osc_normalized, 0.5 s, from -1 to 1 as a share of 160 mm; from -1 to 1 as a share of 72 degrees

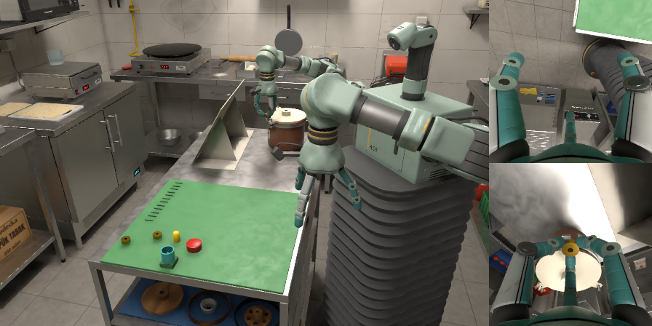R 208 -596 182, 0 1 -100, -13 -99 -1, 23, tips 0 -19 146, 16 9 146, -19 11 146. L 490 235 303, 0 0 -100, 0 -100 0, 142, tips 0 82 147, 71 -41 147, -71 -41 147. Base. Camera 905 842 779, -33 -82 -46, -92 39 -3

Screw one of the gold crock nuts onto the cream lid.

[-0.472, -0.557, -0.005, 0.000, 0.001, -0.172, 0.88, 0.000, 0.000, 0.000, 0.000, 0.000, 0.000, 0.000, 0.000, 0.000, 0.000, 0.000, 0.000, 0.000, 0.000, 0.000, -1.00, 0.000, 0.000, 0.000, 0.000, 0.000, 0.000, 0.000, 0.000, 0.000, 0.000, 0.000, 0.000]
